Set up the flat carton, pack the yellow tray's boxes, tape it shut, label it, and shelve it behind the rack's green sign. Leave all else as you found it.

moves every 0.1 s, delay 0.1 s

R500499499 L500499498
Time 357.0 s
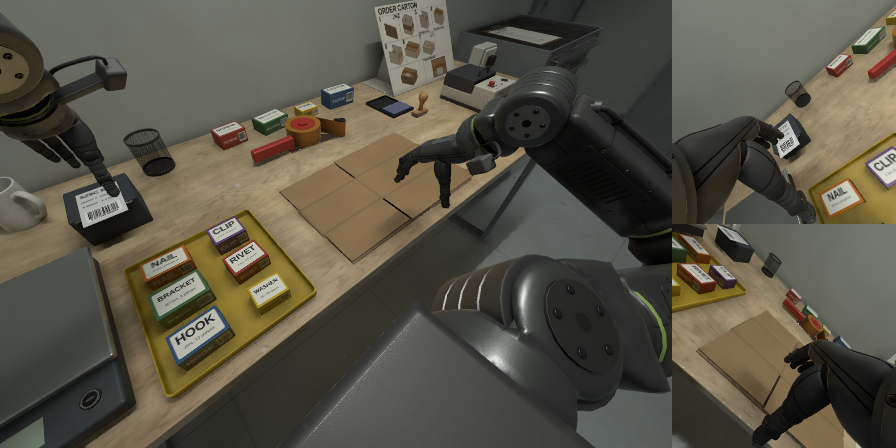C547 R540577342500600500431500573081t513490603i518589604m503589605r489590602l476588586e610567286 L422554324500600500569500427080t513510603i518411604m503410605r489410602l476412586e405515237 E457548

E493489
E475464
E452433
R500499498 E435409
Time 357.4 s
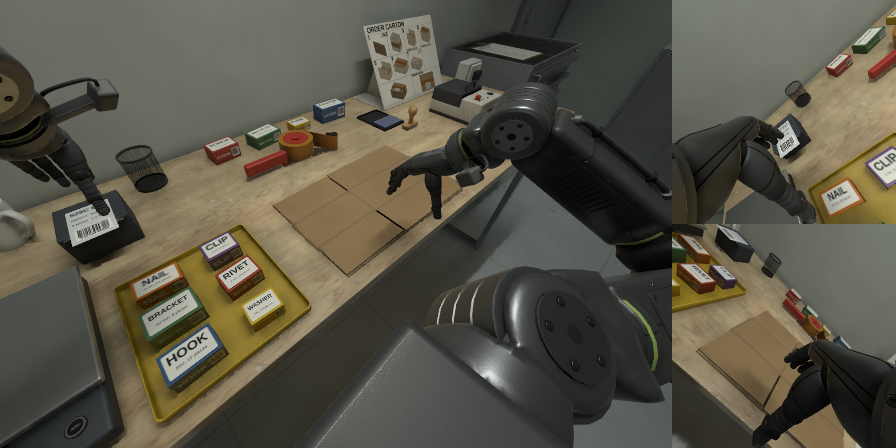C541 R531580344500600500426500567081t513490603i518589604m503589605r489590602l476588586e606570294 L414557316500600500574500433080t513510603i518411604m503410605r489410602l476412586e405517228 E452541

E432405
E445423
hold
hold
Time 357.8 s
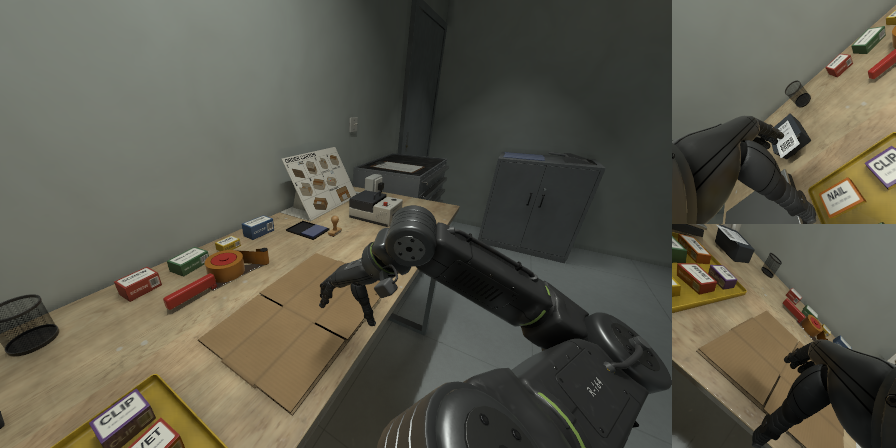C521 R503587345500600500412500547081t513490603i518589604m503589605r489590602l476588586e587577314 L396564289500600500588500453080t513510603i518411604m503410605r489410602l476412586e408525202 E438522

hold
hold
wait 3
E504500
E517500
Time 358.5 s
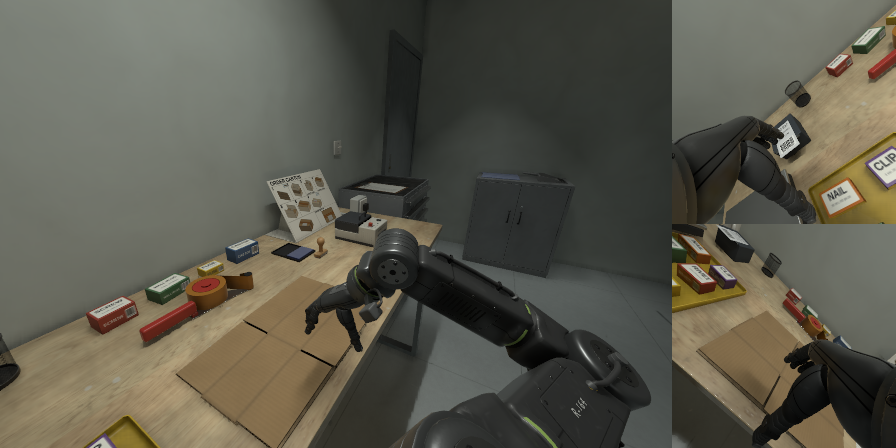C520 R500588344500600500411500545081t513490603i518589604m503589605r489590602l476588586e585578316 L395565287500600500589500455080t513510603i518411604m503410605r489410602l476412586e409525200 E437520

E539500
E566500
E593500
E618500
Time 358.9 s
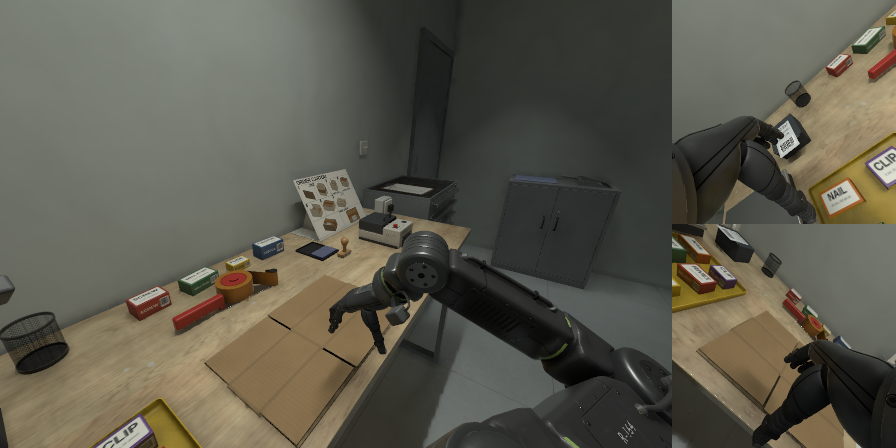C520 R521588343500600500420500560081t513490603i518589604m503589605r489590602l476588586e599578300 L407565305500600500580500440080t513510603i518411604m503410605r489410602l476412586e406525217 E447520

E640500
E657500
E670500
E678500
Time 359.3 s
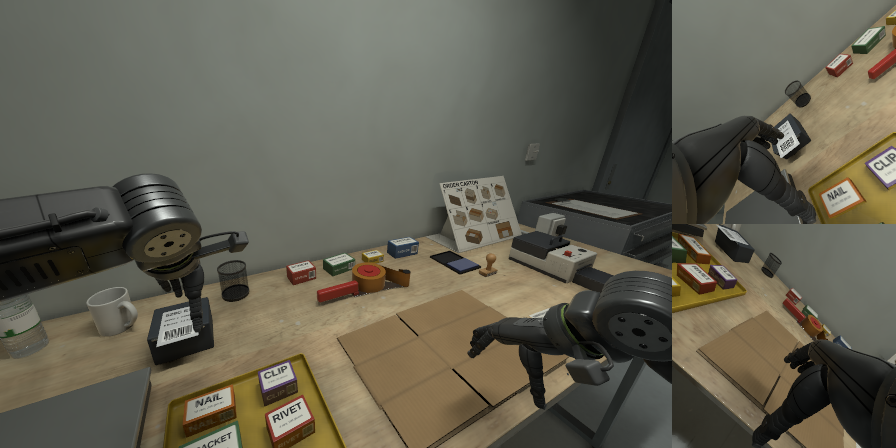C520 R583588313500600500467500594081t513490603i518589604m503589605r489590602l476588586e624578233 L467565344500600500533500406080t513510603i518411604m503410605r489410602l476412586e416525272 E481520

E681500
E679500
E671500
E658500
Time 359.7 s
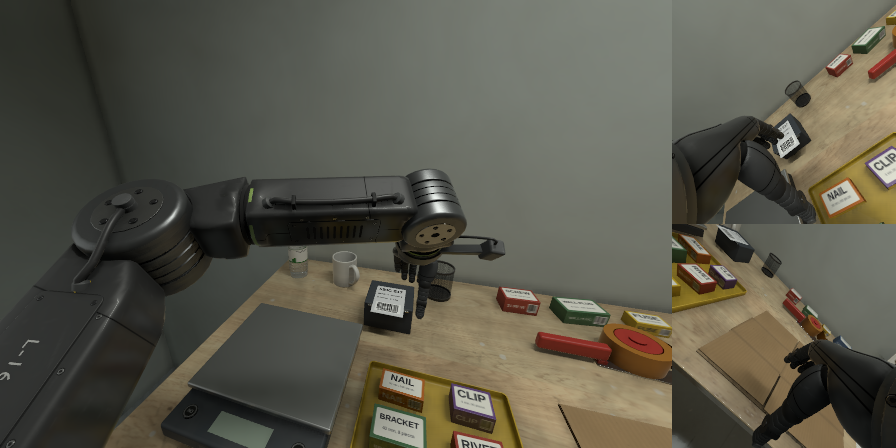C519 R620588233500600500542500591081t513490603i518589604m503589605r489590602l476588586e594578147 L558565336500600500458500409080t513510603i518411604m503410605r489410602l476412586e472525319 E525520

E640500
E619500
E594500
E566500
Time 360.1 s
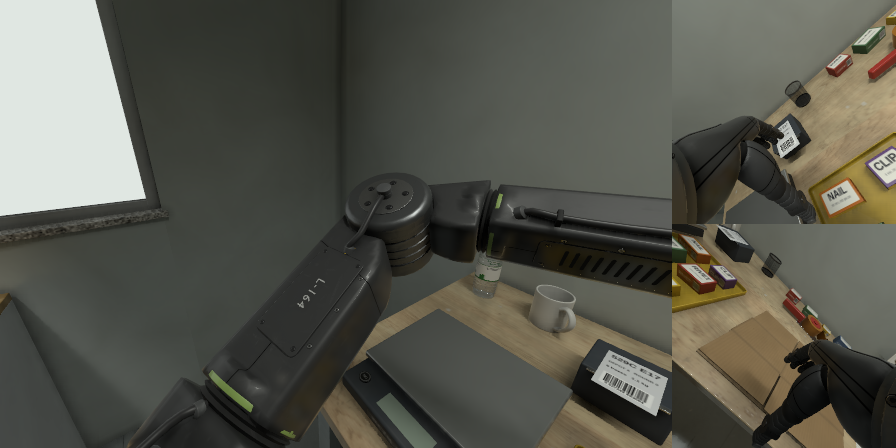C519 R603588166500600500585500552081t513490603i518589604m503589605r489590602l476588586e534578109 L610565286500600500415500448080t513510603i518411604m503410605r489410602l476412586e528525320 E559520

E538500
hold
hold
hold
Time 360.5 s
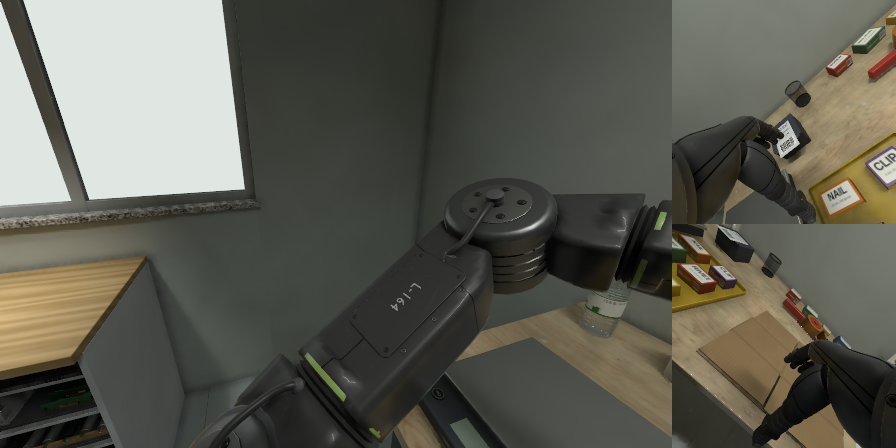C519 R591588149500600500593500537081t513490603i518589604m503589605r489590602l476588586e513578105 L618565267500600500407500463080t513510603i518411604m503410605r489410602l476412586e544525314 E569520

hold
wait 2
E498500
E489500
E471499
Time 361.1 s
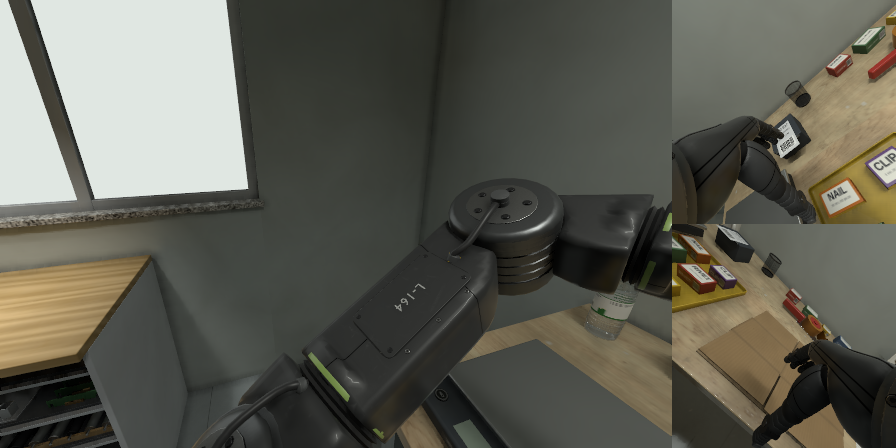C519 R592588150500600500593500537081t513490603i518589604m503589605r489590602l476588586e514578105 L618565267500600500407500463080t513510603i518411604m503410605r489410602l476412586e543525314 E568520

E448498
E423497
E399496
E377495
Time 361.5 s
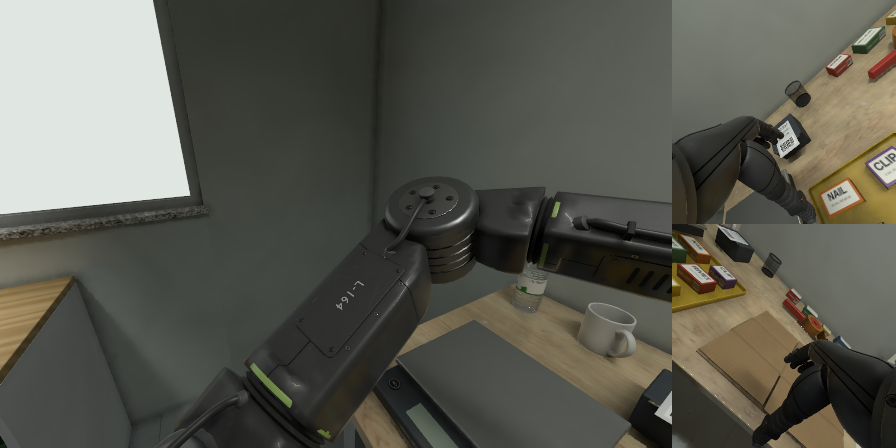C519 R609588177500600500579500561081t513490603i518589604m503589605r489590602l476588586e547578113 L603565297500600500421500439080t513510603i518411604m503410605r489410602l476412586e518526322 E552519

E358495
E341494
E329494
E320493
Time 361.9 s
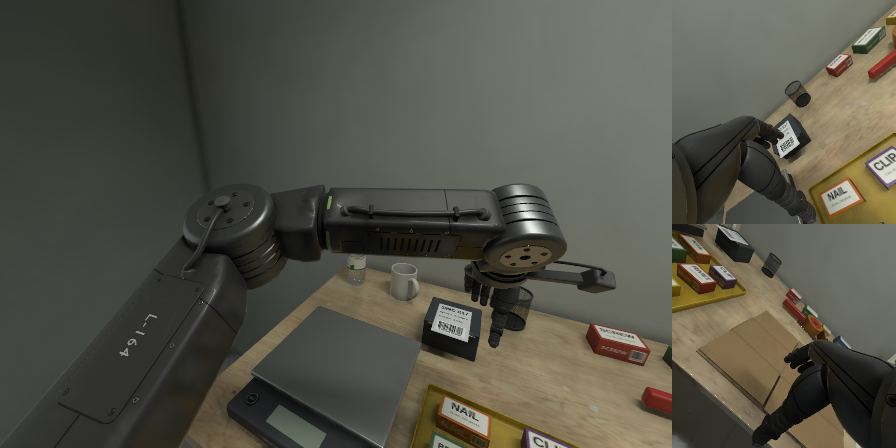C517 R617589251500600500527500596081t513490603i518589604m503589605r489590602l476588586e606579162 L540566343500600500473500404080t513510603i518411604m503410605r489410602l476412586e458526313 E516518

E315493
E314493
E317493
E325494
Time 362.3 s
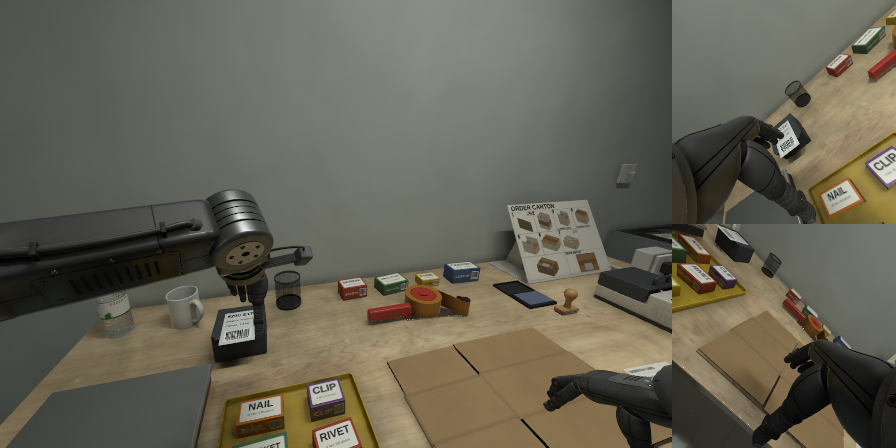C516 R566589325500600500451500587081t513490603i518589604m503589605r489590602l476588586e621579254 L446566336500600500549500413080t513510603i518411604m503410605r489410602l476412586e410527256 E471516

E337494
E352494
E370495
E391496
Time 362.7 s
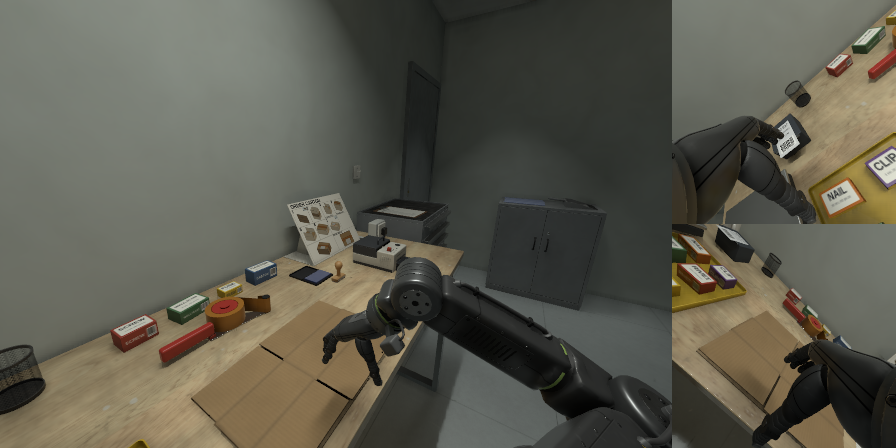C514 R492590344500600500408500539081t513490603i518589604m503589605r489590602l476588586e578580321 L391567279500600500592500461080t513510603i518411604m503410605r489410602l476412586e411527193 E433515

E415497
E440498
hold
hold
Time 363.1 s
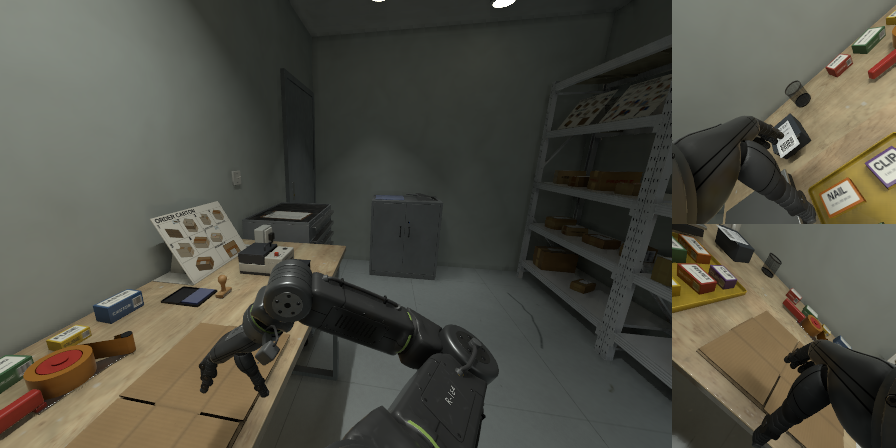C514 R457590335500600500400500509081t513490603i518589604m503589605r489590602l476588586e546580340 L380567243500600500600500491080t513510603i518411604m503410605r489410602l476412586e425528167 E415514

hold
hold
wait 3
E503502
E520516
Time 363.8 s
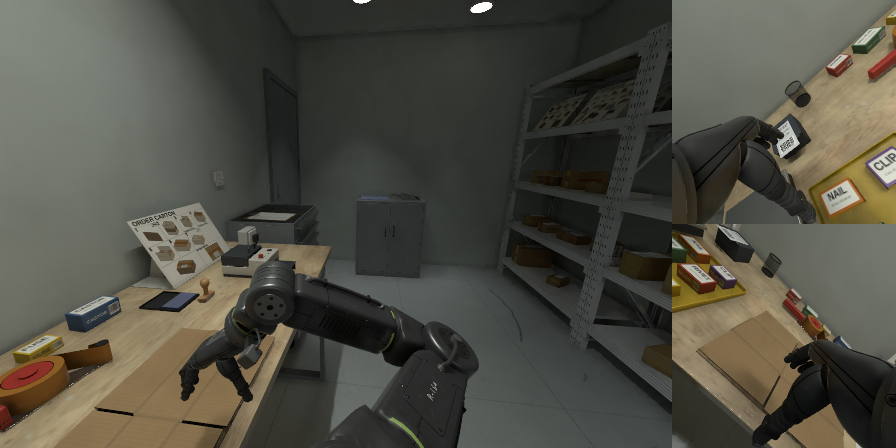C514 R455590335500600500400500507081t513490603i518589604m503589605r489590602l476588586e544580341 L380567241500600500600500493080t513510603i518411604m503410605r489410602l476412586e426528166 E414514

E550540
E585568
E612590
E624599
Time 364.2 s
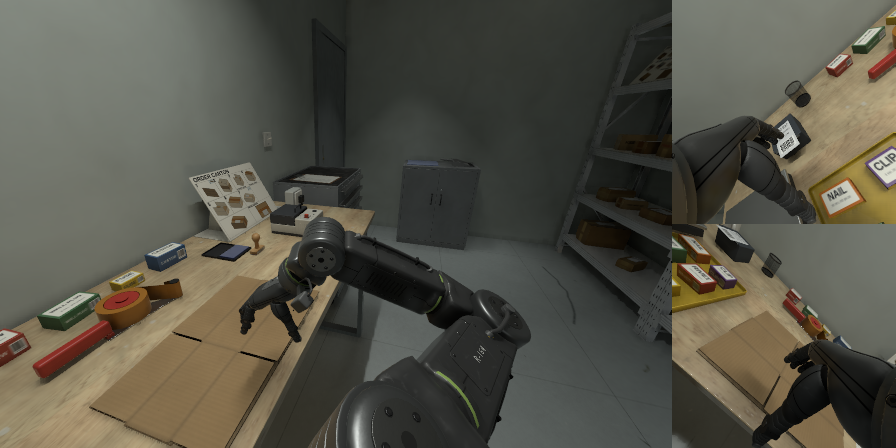C527 R487585344500600500406500535081t513490603i518589604m503589605r489590602l476588586e575575325 L389562275500600500594500465080t513510603i518411604m503410605r489410602l476412586e412522190 E431527

E617594
E592574
E556545
hold
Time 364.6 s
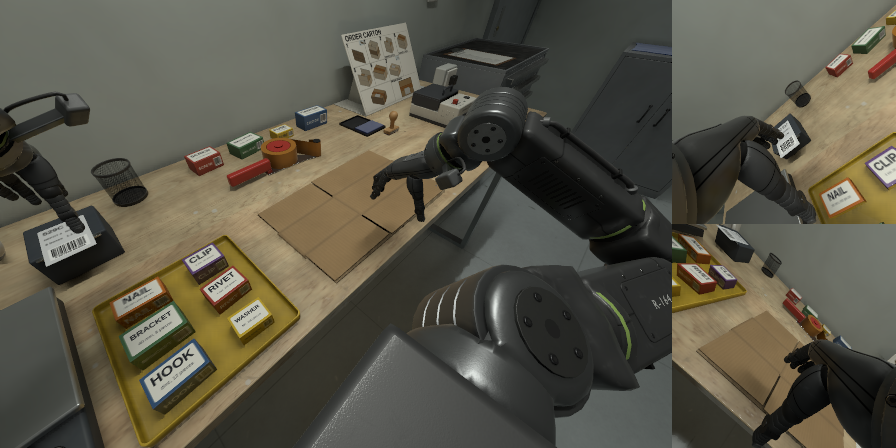C547 R537578343500600500429500571081t513490603i518589604m503589605r489590602l476588586e609567289 L419555321500600500571500429080t513510603i518411604m503410605r489410602l476412586e405515234 E455547

hold
hold
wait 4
R500496499e500496500 L500496499e500497501
R500489499e500490500 L500489499e500490501
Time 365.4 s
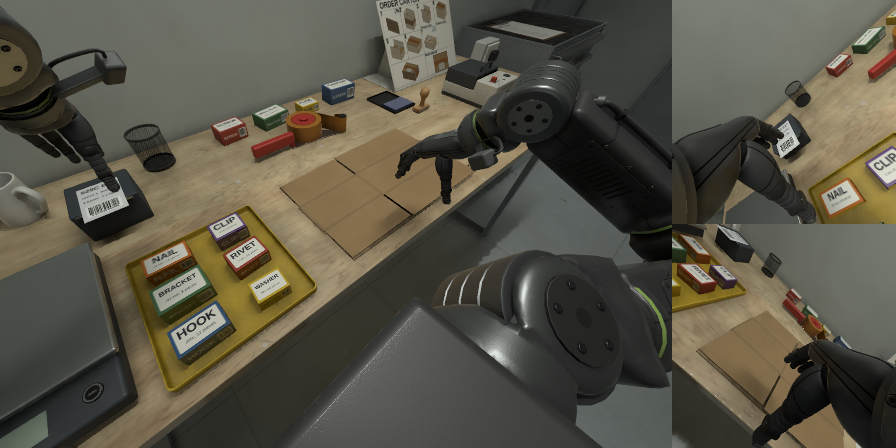C548 R541577342500600500432500573081t513490603i518589604m503589605r489590602l476588586e611567286 L422554324500600500568500427080t513510603i518411604m503410605r489410602l476412586e405514238 E457549

R500481498e500482500 L500481499e500482501
R500473498e500475501 L500474498e501475500
R500467498e500472503 L500467498e501472500
R500466498e500471504 L500466498e501471500
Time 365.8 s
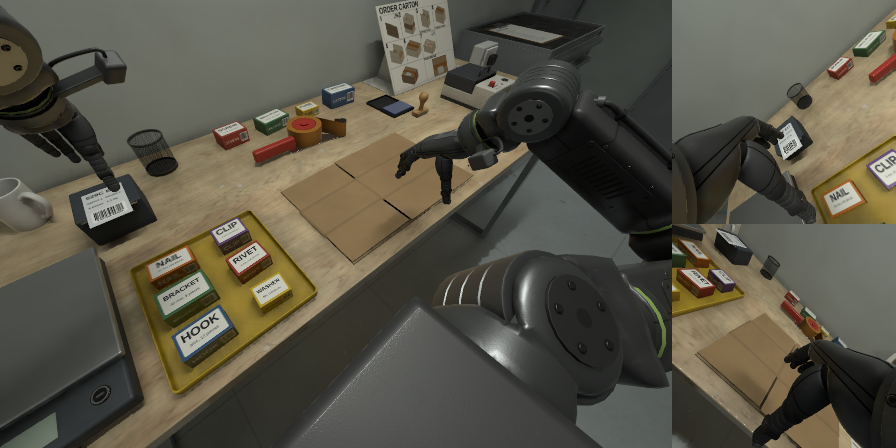C548 R541577342500600500432500573081t513490603i518589604m503589605r489590602l476588586e610566287 L422554324500600500568500427080t513510603i518411604m503410605r489410602l476412586e406513238 E457549

R500468499e500472503 L500468498e501472501
R500471499e500472501 L500471498e501473501
R500472499e500472501 L500472498e501473501
R500474498e500474500 L500474498e500474501
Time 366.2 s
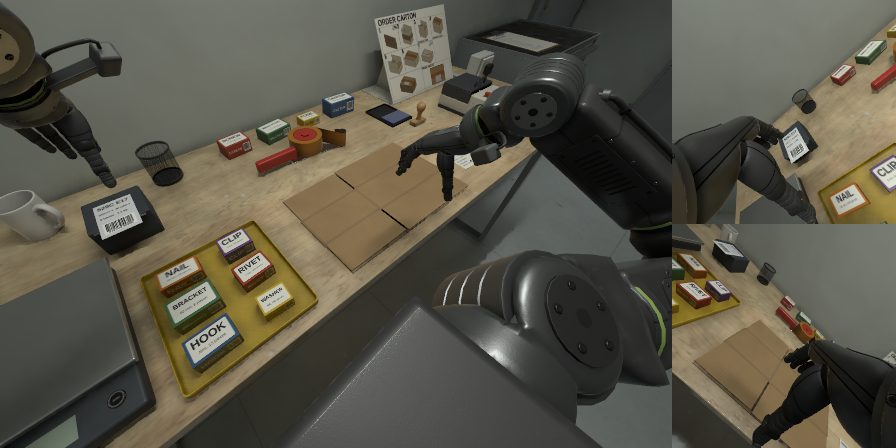C548 R541575342500600500432500573081t513490603i518589604m503589605r489590602l476588586e610565287 L422552324500600500568500427080t513510603i518411604m503410605r489410602l476412586e406513238 E457549

R500474498e500474500 L500474498e500474501
R500474498e500474500 L500474499e500474501
R500472498e500473500 L500473499e500473501
R500471499e500472501 L500472499e500472501
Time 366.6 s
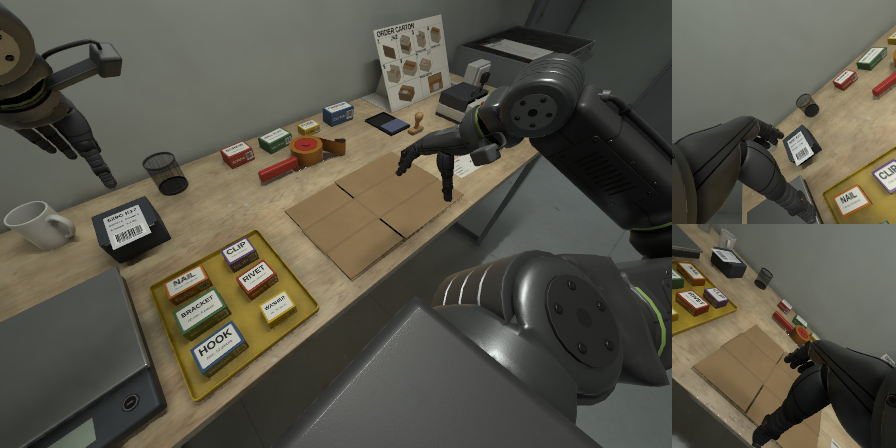C548 R541575342500600500432500573081t513490603i518589604m503589605r489590602l476588586e610566287 L422552324500600500568500427080t513510603i518411604m503410605r489410602l476412586e406513238 E457549

R500471499e500471500 L500471498e500471500
R500472499e500471500 L500472498e500472500
R500476498e500473498 L500476498e499474501
R500483498e501479497 L500483498e499480501
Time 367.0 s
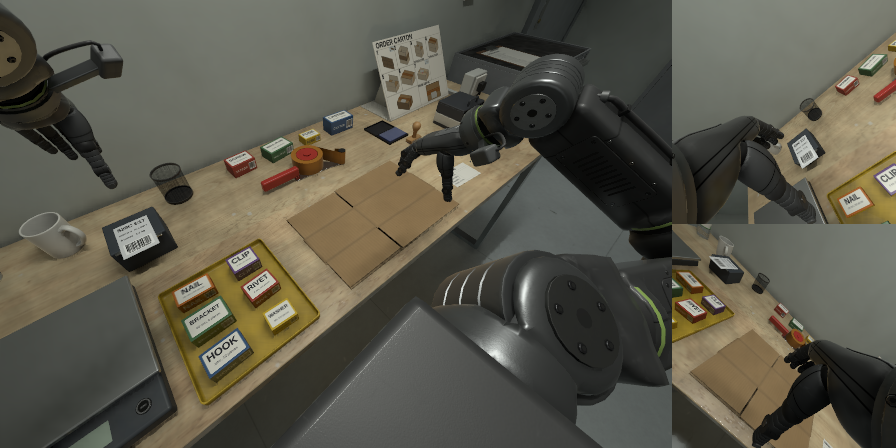C548 R541576342500600500432500573081t513490603i518589604m503589605r489590602l476588586e610566287 L422553324500600500568500427080t513510603i518411604m503410605r489410602l476412586e406513238 E457549

hold
hold
hold
hold
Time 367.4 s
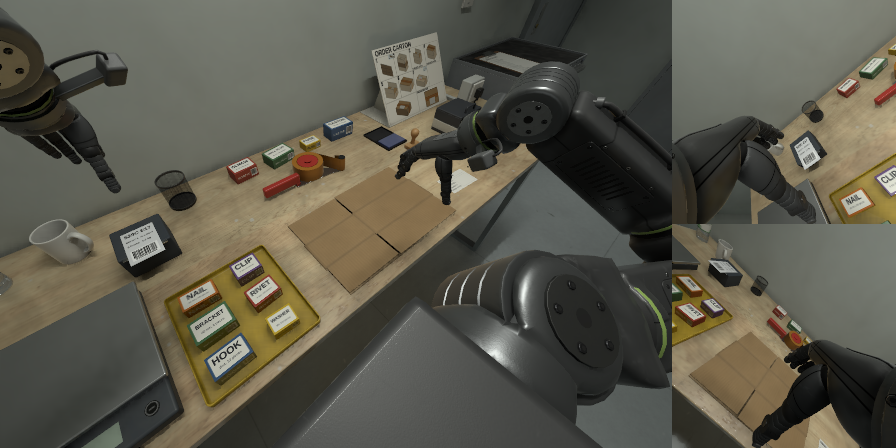C548 R541577342500600500432500573081t513490603i518589604m503589605r489590602l476588586e611567286 L422554324500600500568500427080t513510603i518411604m503410605r489410602l476412586e405515238 E457549

R500498498 L500498498 B500499500
B500495500
B499489499
B498481498
B498474498
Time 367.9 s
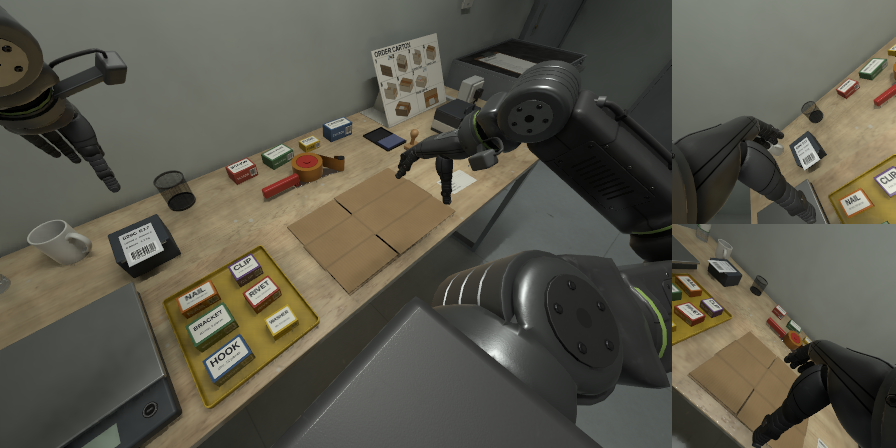C548 R541577342500600500432500573081t513490603i518589604m503589605r489590602l476588586e613567287 L422554324500600500568500427080t513510603i518411604m503410605r489410602l476412586e408515239 E457549

B497466497
B496460497
B496455496
B496450496
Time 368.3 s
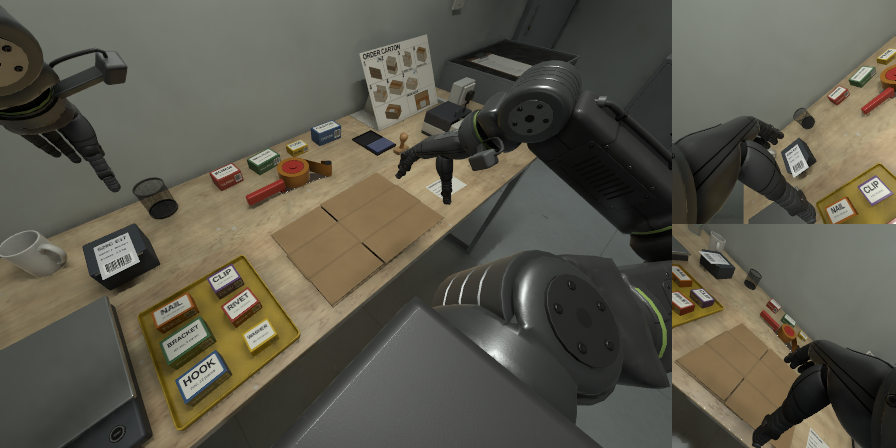C548 R541577342500600500432500573081t513490603i518589604m503589605r489590602l476588586e613567288 L422554324500600500568500427080t513510603i518411604m503410605r489410602l476412586e408515240 E457549

B496445496
B495442496
B495440495
B494438494
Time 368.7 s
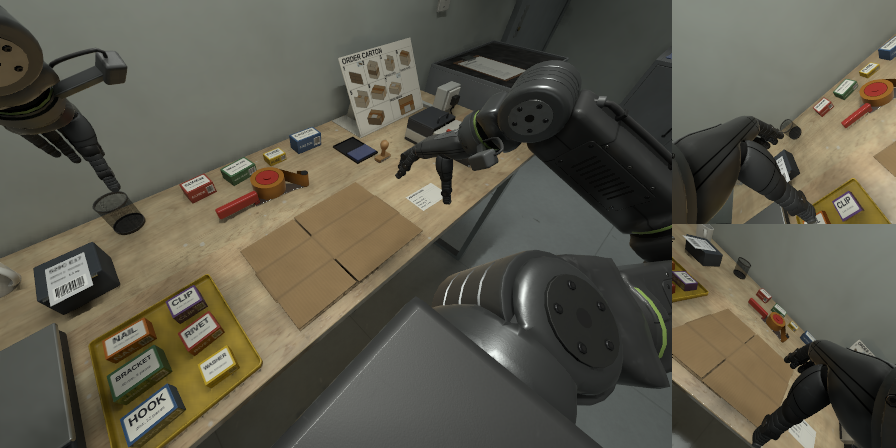C548 R541577342500600500432500573081t513490603i518589604m503589605r489590602l476588586e614567288 L422554324500600500568500427080t513510603i518411604m503410605r489410602l476412586e408515240 E457549

B494436495
B495436495
B495438495
B495440495
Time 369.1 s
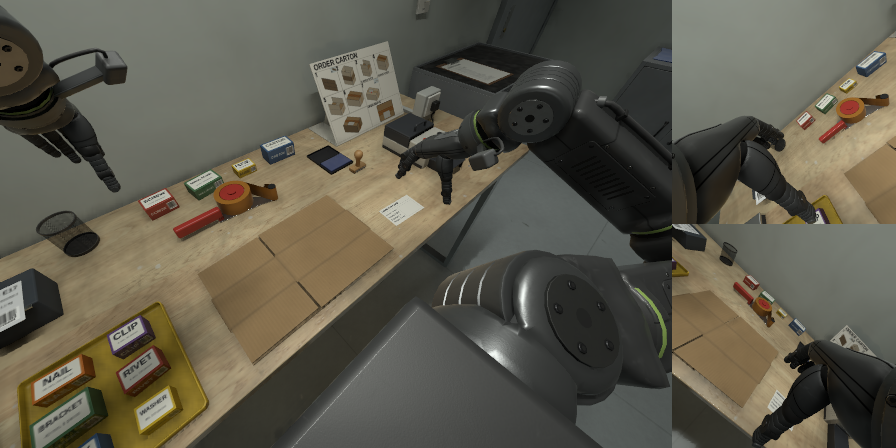C548 R541577342500600500432500573081t513490603i518589604m503589605r489590602l476588586e613567288 L422554324500600500568500427080t513510603i518411604m503410605r489410602l476412586e408515240 E457549

B495443495
L499499497 B496446495
B496451496
B496456497
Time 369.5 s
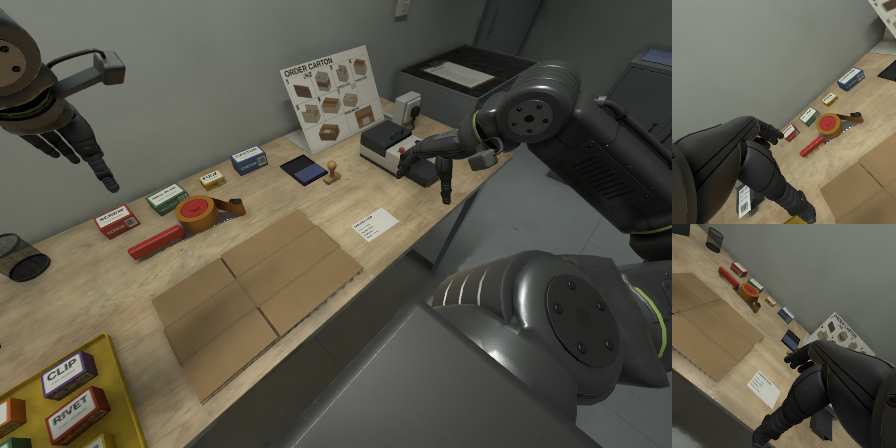C548 R541577342500600500432500573081t513490603i518589604m503589605r489590602l476588586e612567287 L422554324500600500568500427080t513510603i518411604m503410605r489410602l476412586e407515239 E457549

B496462497
B497468497
B498475498
B499482499
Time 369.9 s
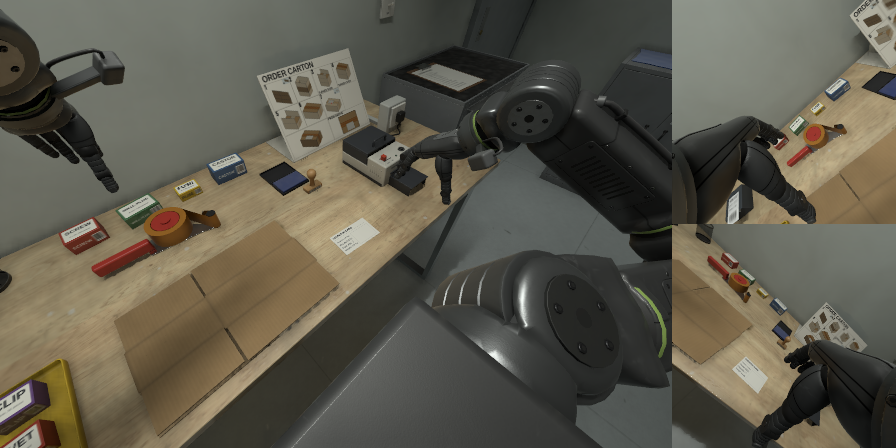C548 R540577342500600500432500573081t513490603i518589604m503589605r489590602l476588586e611567286 L421554324500600500568500427080t513510603i518411604m503410605r489410602l476412586e405515237 E457549

B499490499
hold
hold
hold
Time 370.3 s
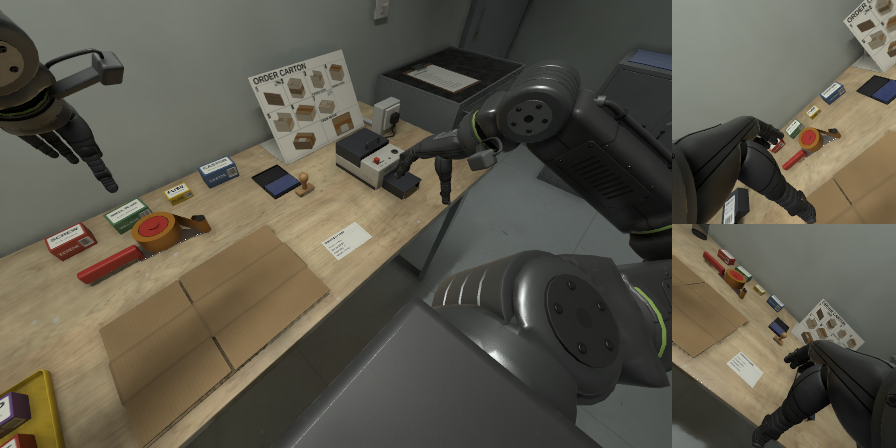C548 R540577342500600500432500573081t513490603i518589604m503589605r489590602l476588586e610567286 L421554324500600500568500427080t513510603i518411604m503410605r489410602l476412586e405515237 E457549

hold
hold
hold
hold
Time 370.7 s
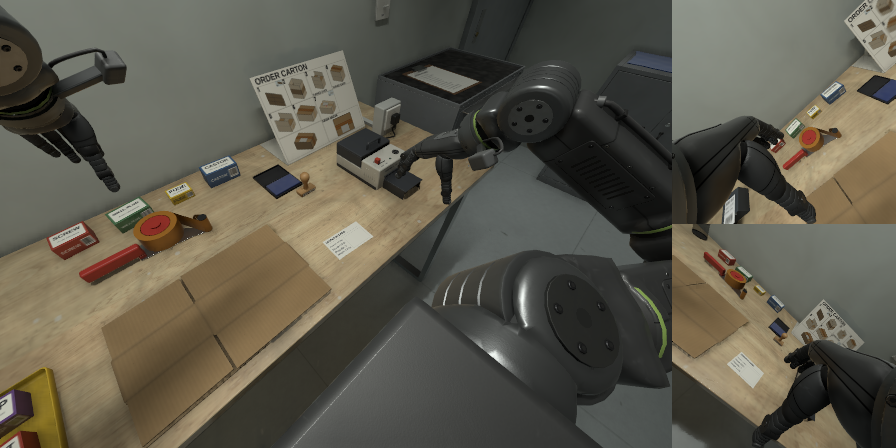C548 R541577342500600500432500573081t513490603i518589604m503589605r489590602l476588586e611567286 L422554324500600500568500427080t513510603i518411604m503410605r489410602l476412586e406515238 E457549

hold
E501500
E514500
E541500
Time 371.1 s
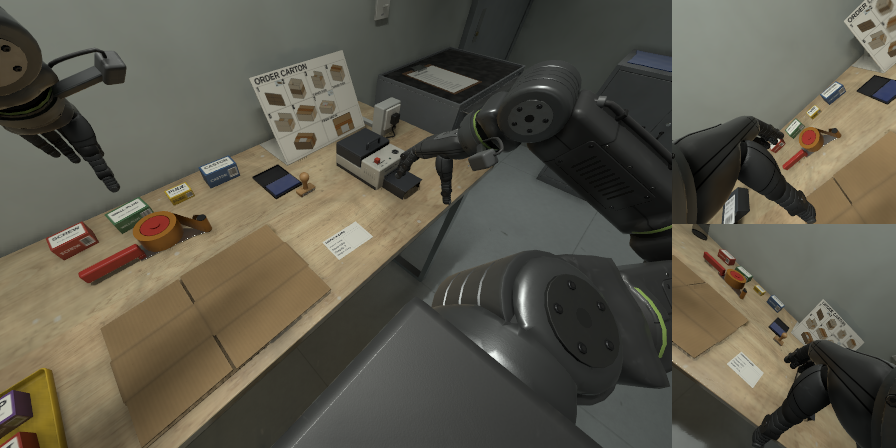C548 R541577342500600500432500573081t513490603i518589604m503589605r489590602l476588586e611567286 L422554324500600500568500427080t513510603i518411604m503410605r489410602l476412586e405515238 E457549

E575500
E606500
E622500
E621500
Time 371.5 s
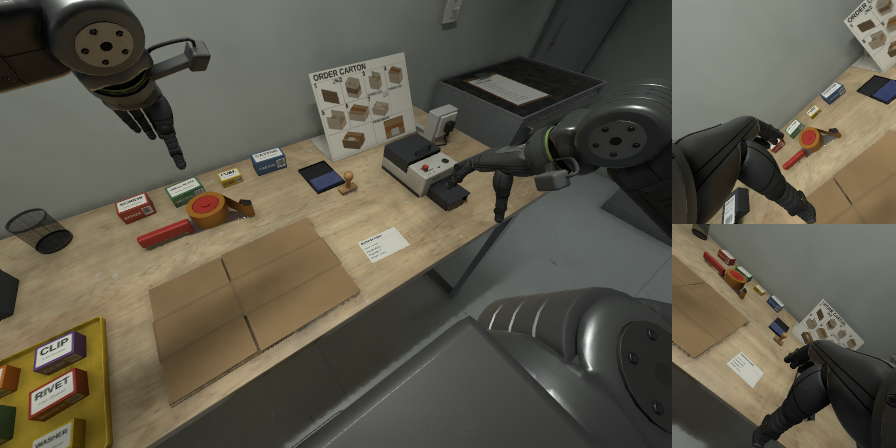C548 R573577325500600500458500591081t513490603i518589604m503589605r489590602l476588586e622567250 L455554345500600500542500409080t513510603i518411604m503410605r489410602l476412586e412515267 E475549

E601500
E567500
hold
hold
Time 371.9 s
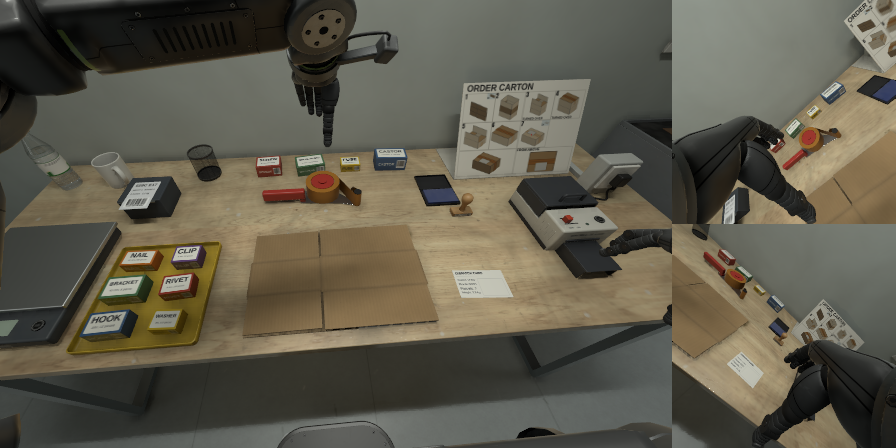C548 R605577289500600500497500600081t513490603i518589604m503589605r489590602l476588586e620567201 L504554354500600500503500400080t513510603i518411604m503410605r489410602l476412586e434515300 E498549

hold
hold
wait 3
Lt509494502i500496498m500498500
Lt536473499i502487494m500491498r500495499l500499499
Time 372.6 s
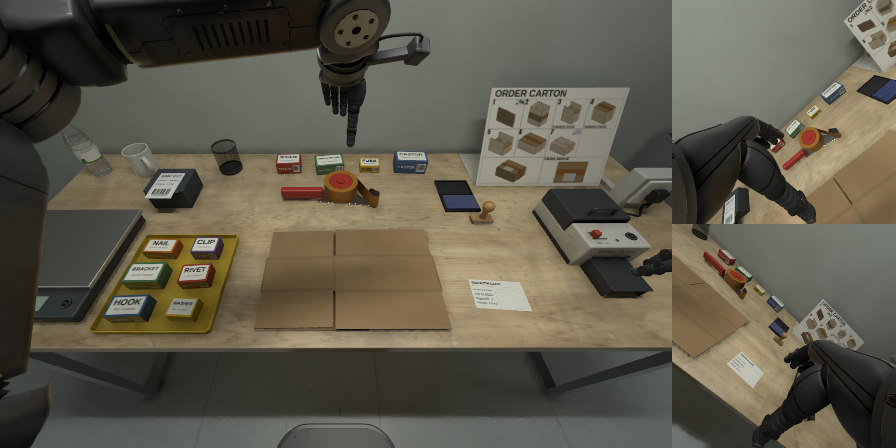C548 R606577286500600500500500600081t513490603i518589604m503589605r489590602l476588586e619567197 L507554354500600500500500400080t514510604i518410604m503410605r489410602l476412586e436515302 E500549

Lt550447486i503474484m500481495r499490496l497495497
Lt540427469i504474481m500471488r497477487l493489491
Lt504425459i503480483m500473486r496475483l492488489
Lt487449471m500484490l493489489
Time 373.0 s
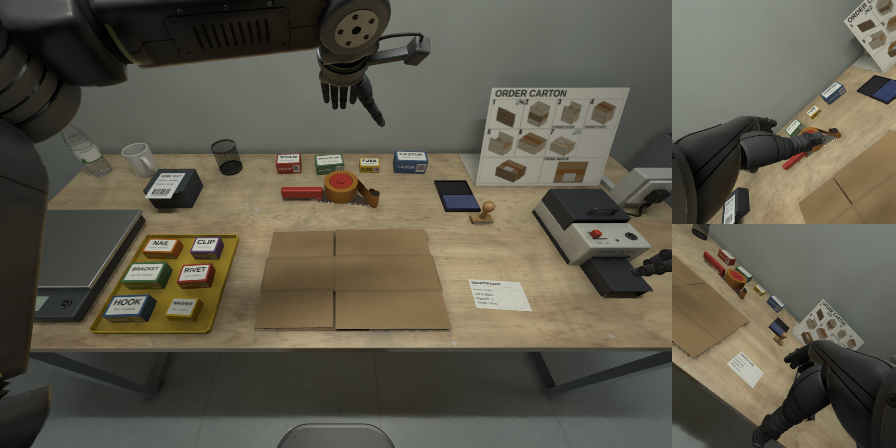C548 R606577286500600500500500600081t513490603i518589604m503589605r489590602l476588586e619567197 L507554354500600500500500400044t567440578i521386588m503382595r487389592l471405580e436515302 E500549

Lm500491492r498491492
Li501497496m500494494r499495495l497495494
Lt493497499r500497497
R498500499
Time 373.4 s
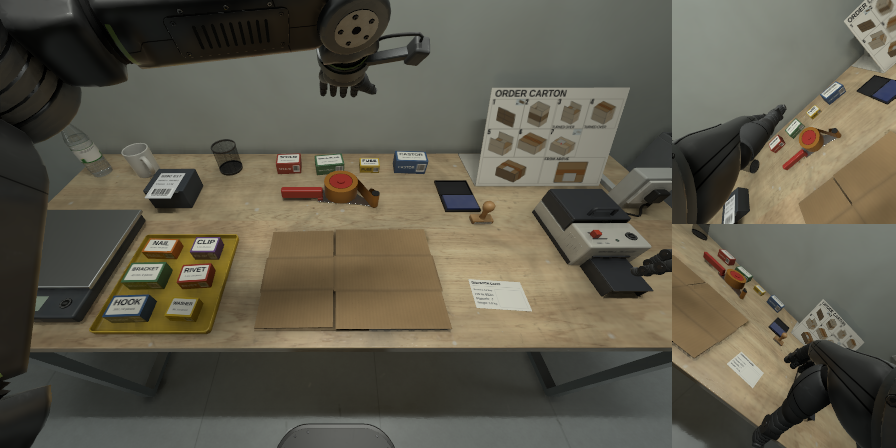C548 R606577286500600500500500600081t513490603i518589604m503589605r489590602l476588586e619567197 L507554354500600500500500400026t550415564i522381584m503371586r485379582l467399575e436515302 E500549

R496501501500498501500
R493503504501495503500e502505505 Lt500499499
R489506507501491505500e503509509 Lt500499499
R484509510502488508500e503513513 Lt500499499
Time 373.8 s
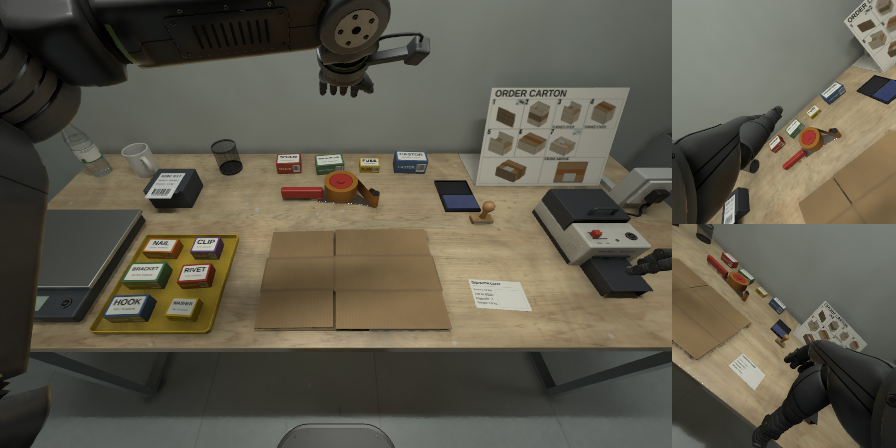C548 R605578287497600500495500600081t513490603i518589604m503589605r489590602l476588586e620568198 L507554354500600500500500400024t547413563i522382584m503371585r485378582l467399574e436515302 E500549

R479510514502485510500e504515517
R473511517503481511500e505517521
R468512520504478512500e506519525 Ll500498498
R464512521505475513500e506520529
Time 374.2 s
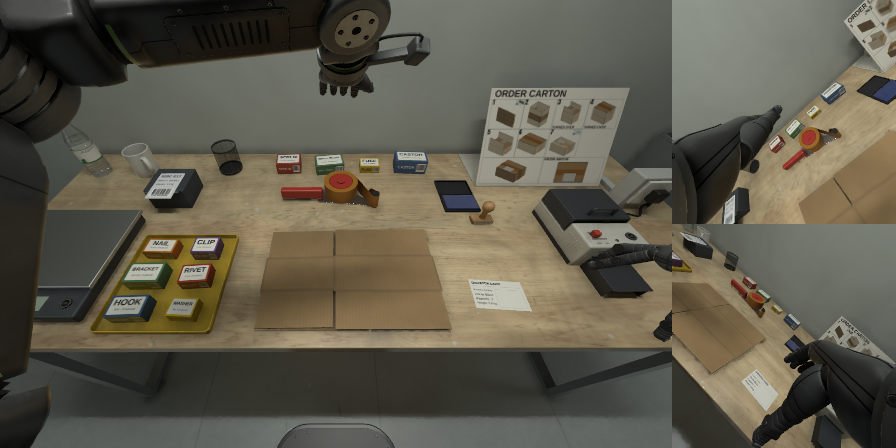C548 R597582293485599501476495597081t513490603i518589604m503589605r489590602l476588586e621574205 L507554354500600500500500400024t546413562i522382584m503371585r485378582l467398574e436515302 E500549

R459510523507473515500e506520533
R456509524508471516500e506518536
R453507525509470516500e505516539 Ll500500499
R451506524510470515500e505513542
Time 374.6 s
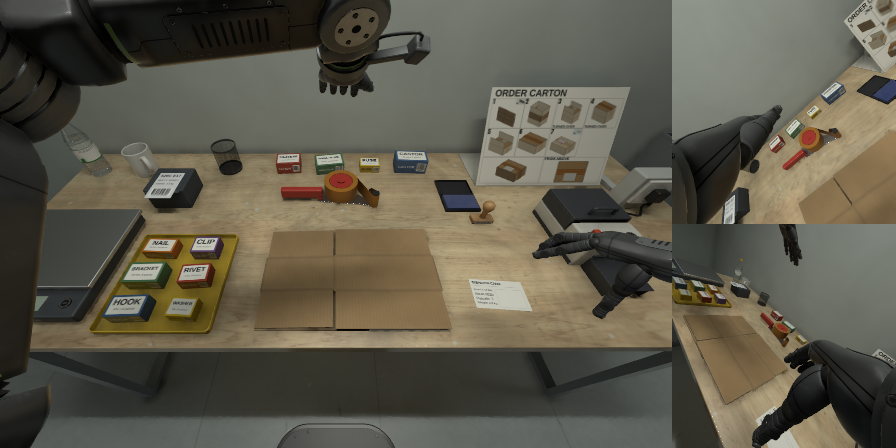C548 R582585301468595501448482584081t513490603i518589604m503590605r489590602l476588586e623579216 L507554354500600500500500400024t546413562i522382584m503371585r485378582l467397572e436514302 E500549

R450504523511471515500e504509543
R451504522511472514500e504505544 Ll499500500
R453503521511474514500 Ll499500500
R457504520511476512500 Ll500500499
